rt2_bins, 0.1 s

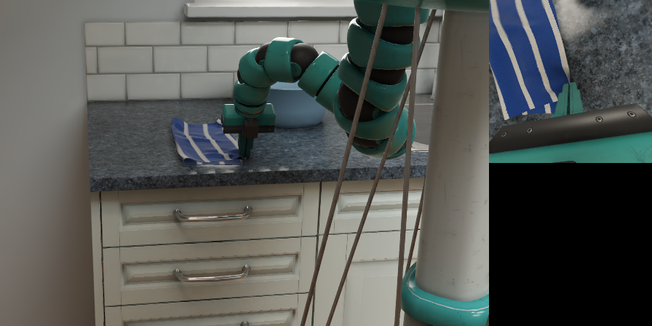R 553 -443 16, 26 -27 -93, -73 -69 0, 2. Camera -407 998 591, 52 -79 -33, -83 -56 3

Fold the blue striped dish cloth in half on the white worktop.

0 130 128 135 128 128 128 255
